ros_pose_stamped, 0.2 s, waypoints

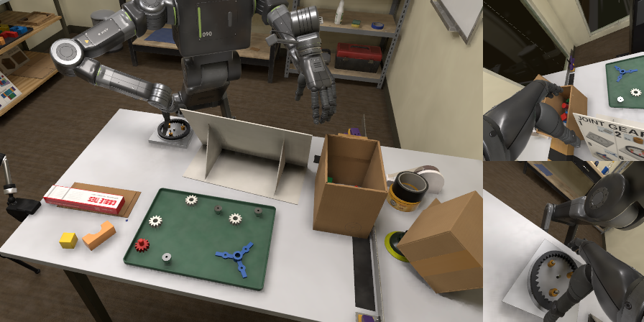R 154 -228 51, -2 -3 -100, -83 56 0, 96, tips 15 -33 111, 22 122 113, 4 122 115, -13 120 114, -27 111 97. L 622 83 351, 0 0 -100, -100 0 0, 96, tips 15 12 123, 21 -106 124, 4 -106 125, -13 -107 122, -28 -104 102. Base. Camera 1291 -379 871, -69 28 -67, 36 93 2
right_pose: {position: {x: 0.1543, y: -0.2284, z: 0.0508}, orientation: {x: 0.471, y: -0.882, z: 0.007, w: 0.015}}
right_gripper: {position: 0.0960}
right_thumb: {thumb_x: 0.0152, thumb_y: -0.0325, thumb_z: 0.1111}
right_index: {index_x: 0.0215, index_y: 0.1217, index_z: 0.1134}
right_middle: {middle_x: 0.0042, middle_y: 0.1222, middle_z: 0.1152}
right_ring: {ring_x: -0.0126, ring_y: 0.1203, ring_z: 0.1139}
right_little: {little_x: -0.0274, little_y: 0.1114, little_z: 0.0972}
left_pose: {position: {x: 0.6215, y: 0.0832, z: 0.3508}, orientation: {x: 0.707, y: -0.707, z: -0.001, w: 0.001}}
left_gripper: {position: 0.0960}
left_thumb: {thumb_x: 0.0150, thumb_y: 0.0120, thumb_z: 0.1231}
left_index: {index_x: 0.0211, index_y: -0.1057, index_z: 0.1242}
left_middle: {middle_x: 0.0040, middle_y: -0.1062, middle_z: 0.1253}
left_ring: {ring_x: -0.0126, ring_y: -0.1069, ring_z: 0.1215}
left_little: {little_x: -0.0281, little_y: -0.1044, little_z: 0.1022}
base: {forward: 0.0000, left: 0.0000, turn_left: 0.000}

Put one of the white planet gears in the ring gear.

right_pose: {position: {x: 0.1540, y: -0.2284, z: 0.0715}, orientation: {x: 0.471, y: -0.882, z: 0.004, w: 0.016}}
right_thumb: {thumb_x: 0.0149, thumb_y: -0.0360, thumb_z: 0.1065}
right_index: {index_x: 0.0215, index_y: 0.1298, index_z: 0.1071}
right_middle: {middle_x: 0.0042, middle_y: 0.1303, middle_z: 0.1081}
right_ring: {ring_x: -0.0126, ring_y: 0.1287, ring_z: 0.1069}
right_little: {little_x: -0.0306, little_y: 0.1248, little_z: 0.0839}
left_pose: {position: {x: 0.6214, y: 0.0832, z: 0.3510}, orientation: {x: 0.707, y: -0.707, z: -0.001, w: 0.000}}
